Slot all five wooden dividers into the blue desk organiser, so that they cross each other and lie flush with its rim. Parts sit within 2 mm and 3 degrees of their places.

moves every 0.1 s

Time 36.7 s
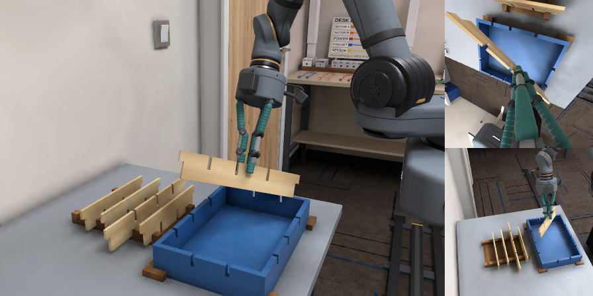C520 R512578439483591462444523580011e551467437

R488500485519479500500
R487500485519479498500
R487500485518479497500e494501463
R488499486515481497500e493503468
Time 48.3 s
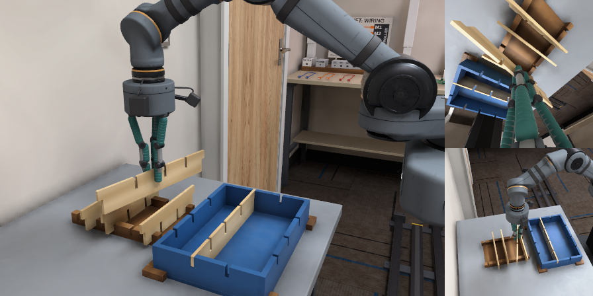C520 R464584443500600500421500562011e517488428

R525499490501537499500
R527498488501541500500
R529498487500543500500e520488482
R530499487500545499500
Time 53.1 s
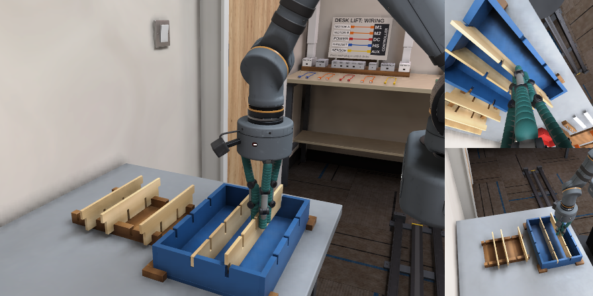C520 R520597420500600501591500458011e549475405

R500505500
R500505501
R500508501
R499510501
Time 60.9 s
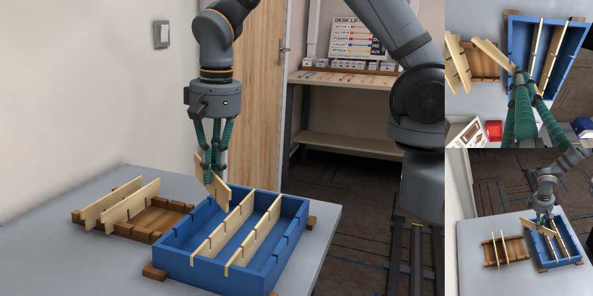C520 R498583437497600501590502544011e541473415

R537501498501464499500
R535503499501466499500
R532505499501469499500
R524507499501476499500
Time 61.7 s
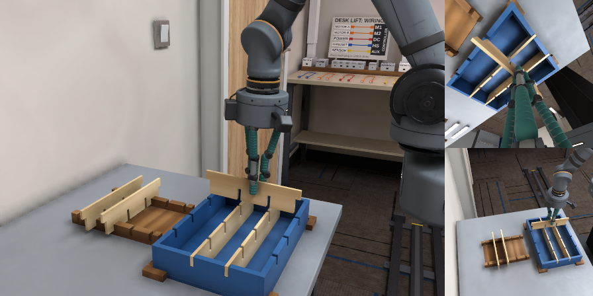C520 R518588437497600501542500591011e551468414

R500500500
hold
hold
hold
R500502500
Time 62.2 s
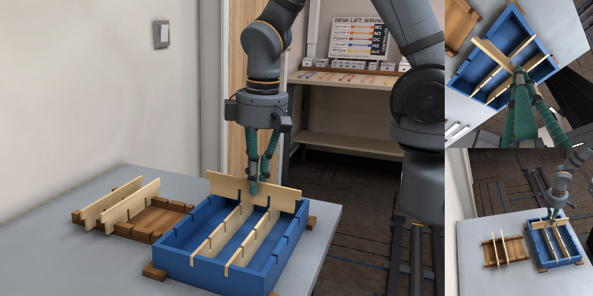C520 R518588437497600501542500591011e551468414

R501505500501500501500
R501507500
R500508499
R499509499
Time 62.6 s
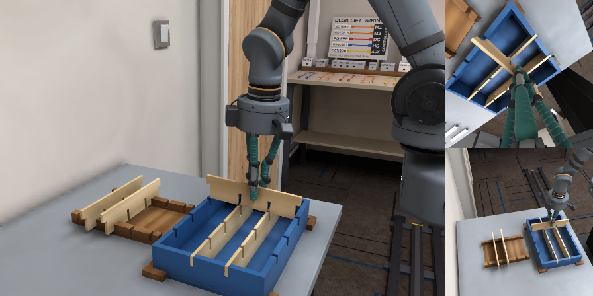C520 R518591437496600502542500591011e550469415

R499510500
R500508500
R500506500
R500504500
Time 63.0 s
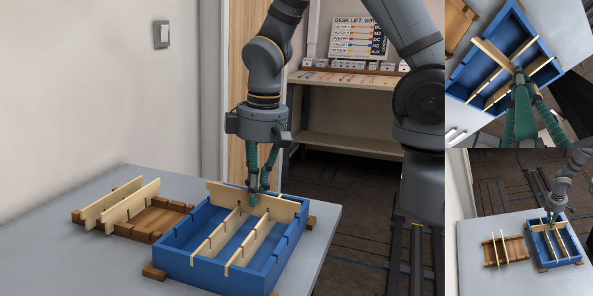C520 R518595436496600502542500591011e547471416

R500503500
R501502499
R501502499
R501502499
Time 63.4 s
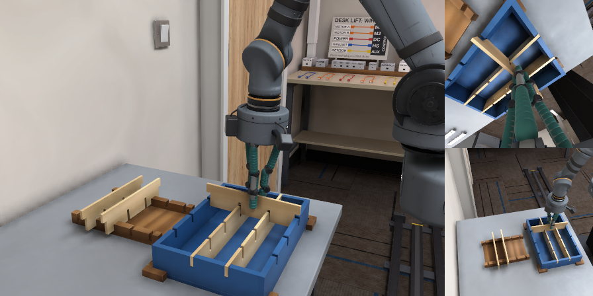C520 R518596436496600502542500591011e547472417

R501503500
R500503500499500499500
R500503500
R500503500499500498500
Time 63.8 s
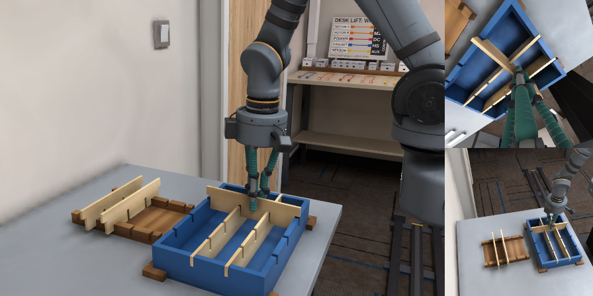C520 R518597436497600501542500591011e546473418

R500503499
R499504499499500499500
R499504500499500499500
R499504500
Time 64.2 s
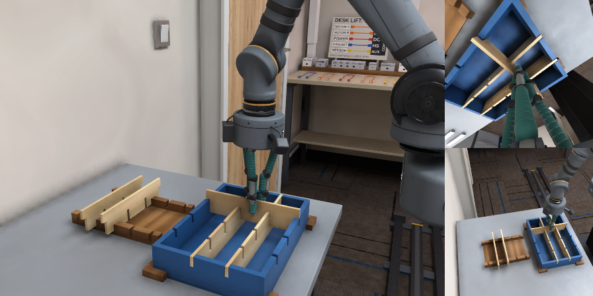C520 R518599436500600500542500591011e544474419

R500505500
R500508500
R500510500
R500510500
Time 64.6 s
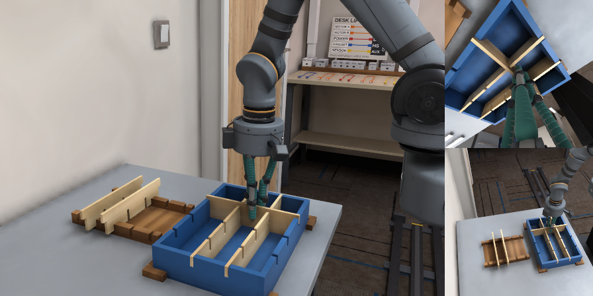C520 R518602436499600500542500591011e542476420

R500508499
R500504499
R500502499
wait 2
R500502499500500500515
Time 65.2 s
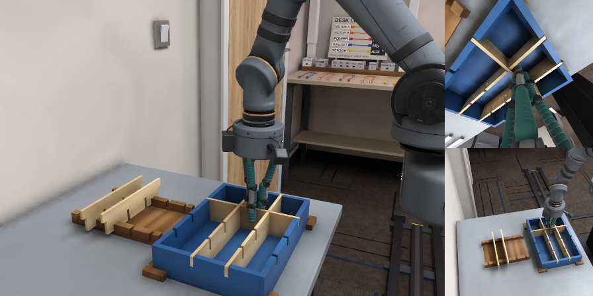C520 R518603436499600500542500591011e540477421

hold
hold
hold
hold
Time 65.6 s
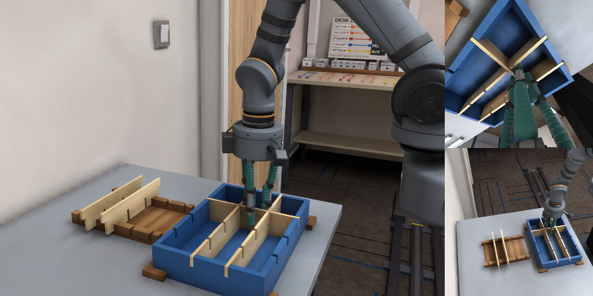C520 R518604436500600500542500591026e540477421

hold
hold
hold
R499495500
R500487500
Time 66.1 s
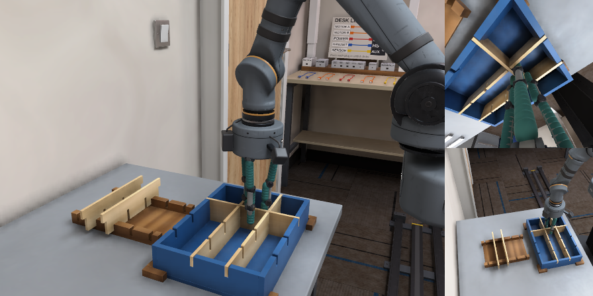C520 R517602436499600500542500591026e541477421

R500475501
R500467501
R495473502500496500500
R488484503500492499516
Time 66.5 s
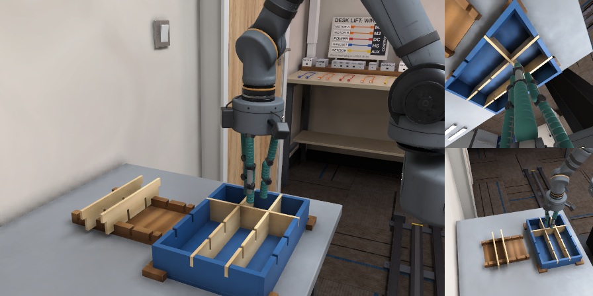C520 R516590437499600500539500592026e547470417

R474493507500484499500
R462499509500475500500
R453501511500469500500
R449501511500466500500
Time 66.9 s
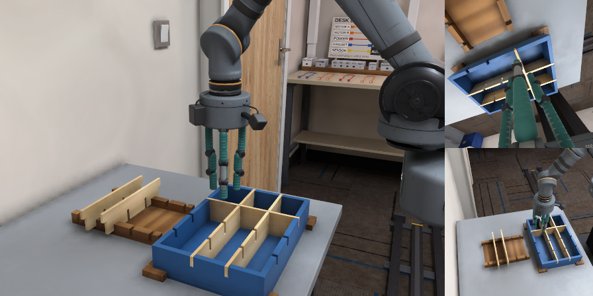C520 R499589441500600500500500600042e538474420

R447500512500465500500
R448499513499465501500e470521514
R448499513499464501500
R448500512500465501500
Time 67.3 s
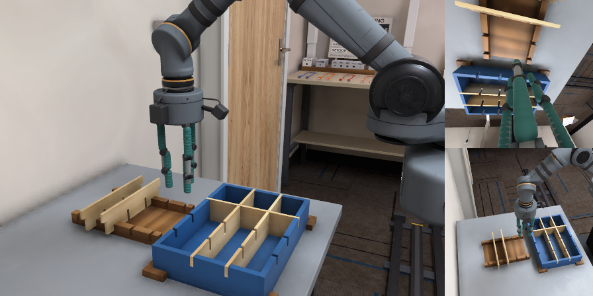C520 R479589445501600500454501589042e524483427

R448502513500465502500
R449505514500466502500
R455506512500470502500
R463506509499476501500
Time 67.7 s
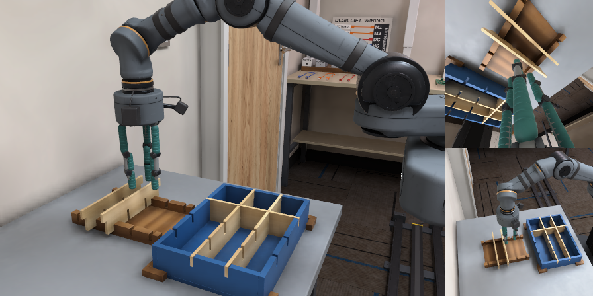C520 R456591451501600500415501552042e510498434

R476504506499484501500
R488503504500492502500
R495500501
R498499500
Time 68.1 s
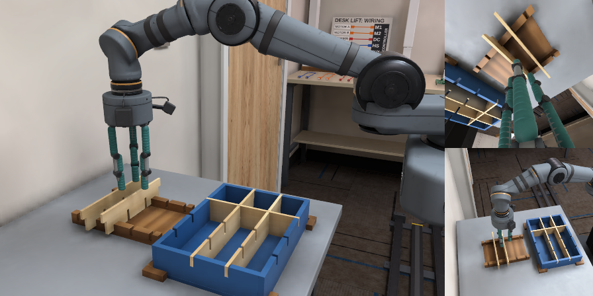C520 R451592452500600500409500542042e506505437

hold
hold
hold
hold
R499502500
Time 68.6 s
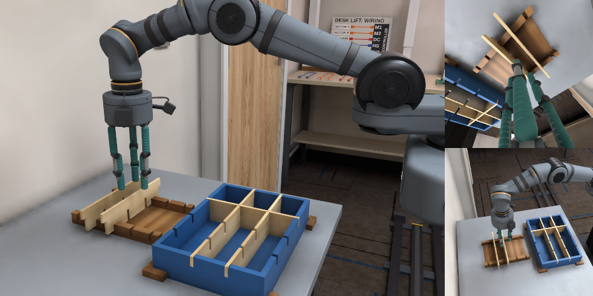C520 R451592452500600500409500542042e506505437

R499505500
R499512500
R499518500
R499520500
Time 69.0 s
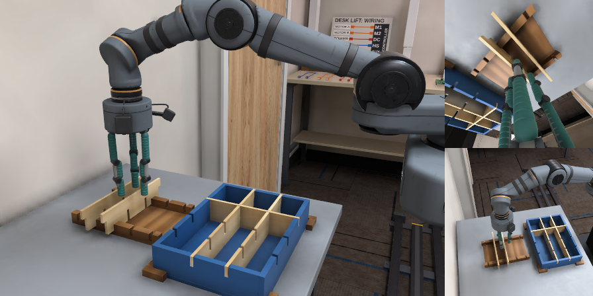C520 R450597452500600500410500543042e505508438

R500520500
R500514500
R500507500
R500502501
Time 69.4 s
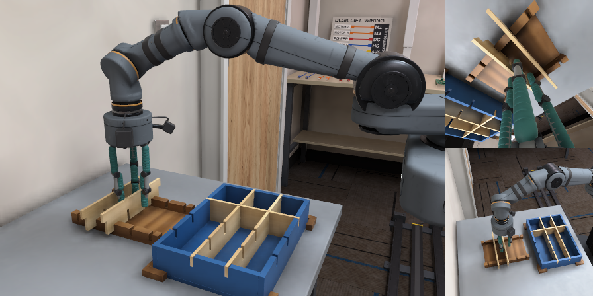C520 R450603452500600500410500543042e504511438

hold
R500499501500500500460
R500500500500500500460
R500500500500500500460
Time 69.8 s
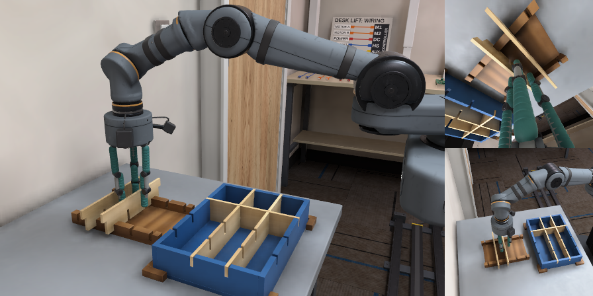C520 R450603453500600500410500543036e505511438

R500500500500500500463
hold
hold
hold
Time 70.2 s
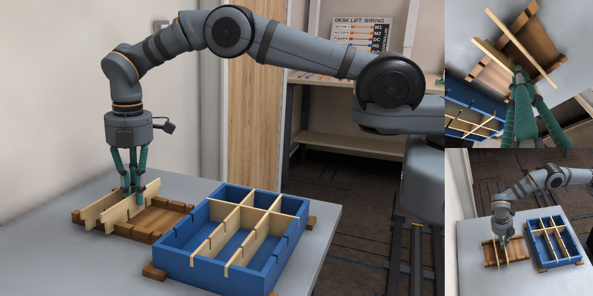C520 R450603453500600500410500543013e505511438

hold
hold
hold
hold
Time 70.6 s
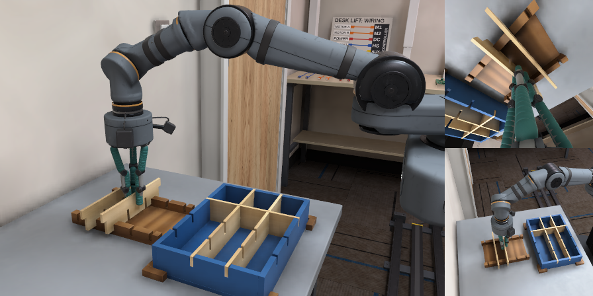C520 R450603453500600500410500543011e505511438

hold
R500495500
R500489500
R500477500
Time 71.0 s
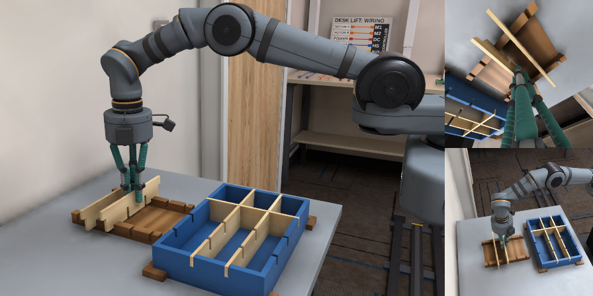C520 R450601453500600500409500542011e505509438

R500466500
R501462498
R503466498500501499500
R508479495500505499500
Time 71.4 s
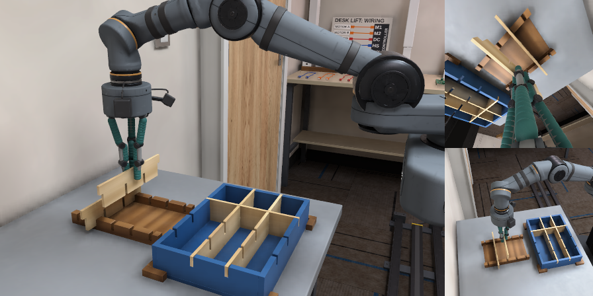C520 R451586452500600500410500543011e507503438

R514492492500511500500
R523498486500518500500e517473481
R532498480500525500500e522470475
R539499476500529500500
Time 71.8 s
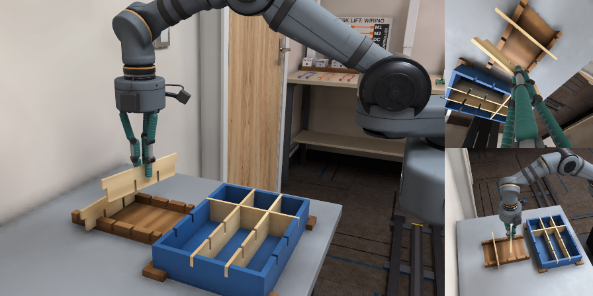C520 R460583446499600500424499565011e515491430

R542500476500531500500
R544500476500532499500
R544500475500532499500
R543501474500532499500
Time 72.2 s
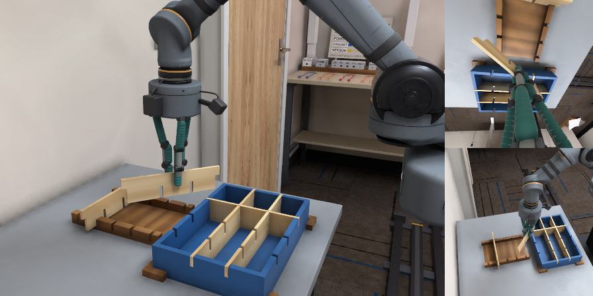C520 R476583437497600501458498591011e528478419

R542501475499532499500
R541500475499532500500
R541499476499532500500
R539502477500530499500
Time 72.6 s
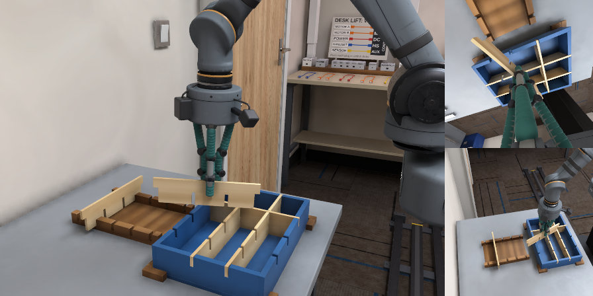C520 R497583425496600501511499599011e542471409

R534506480500526499500
R525509486499519500500
R516508491499512500500
R508506496500506499500
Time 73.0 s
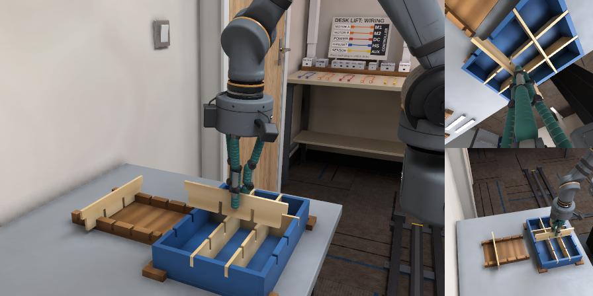C520 R508586419496600501539500592011e548469404

R503504498500502499500
hold
R500501500
hold
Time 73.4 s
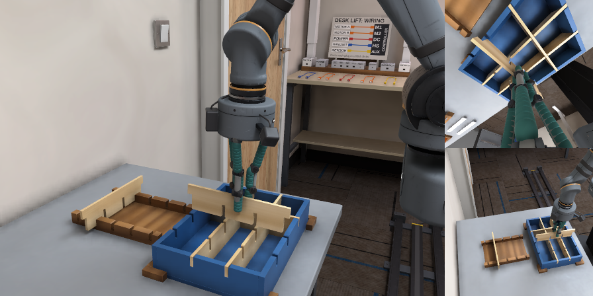C520 R509588418497600502542500591011e548469404

hold
hold
R500502501
R500505501
R500508501500501501500
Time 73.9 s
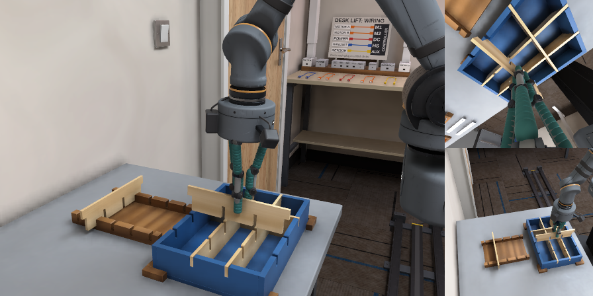C520 R509589418497600502542500591011e547470404

R500509501
R500509500
R499509500
R499508501
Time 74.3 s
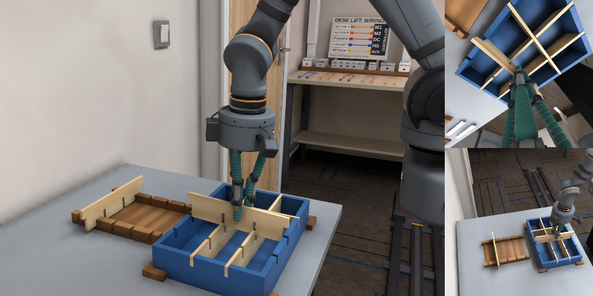C520 R509593418496600502543500590011e545471405

R500506501
R500504500
R500503499
R501503499
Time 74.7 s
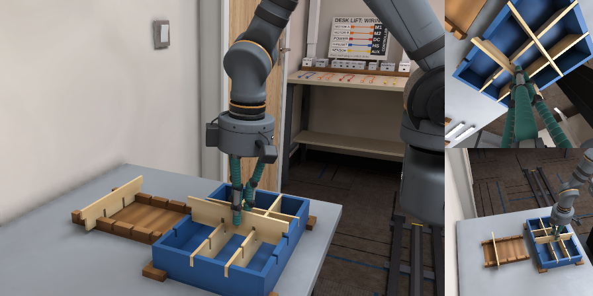C520 R509595418496600502543500590011e543473406

hold
R501502500
R500503500500500499500
R499503500
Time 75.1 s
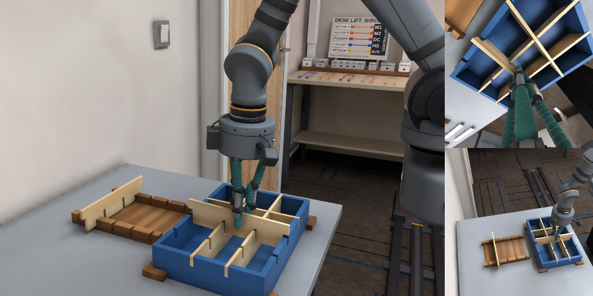C520 R509596418496600502543500590011e542473406

R499503500500500499500
R500503500499500499500
R499504501499500498500
R499505501499500498500e496506502
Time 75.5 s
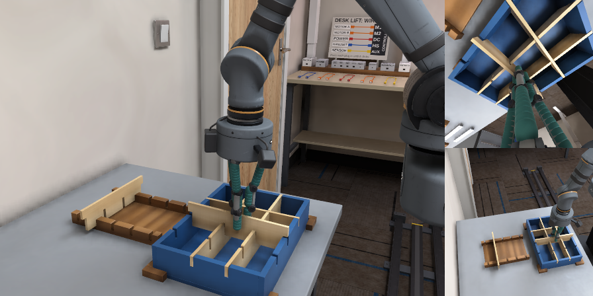C520 R509597418498600501543500590011e540474407

R499504501499500499500e498505501
R500503501
R500505500
R500508500
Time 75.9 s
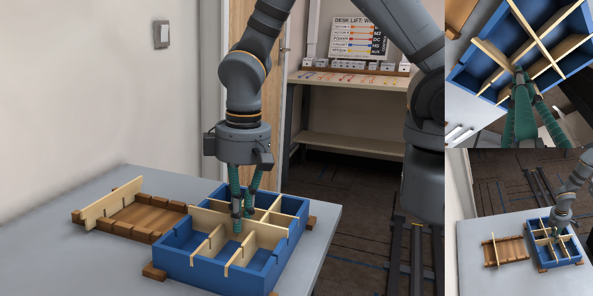C520 R509600419499600500543500590011e539476407

R501510500
R501510500
R500508500
R500505500
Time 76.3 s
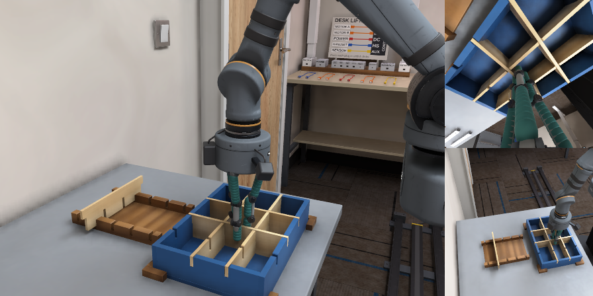C520 R509603419500600500543500591011e537478408

hold
hold
R500503500500500500515
hold
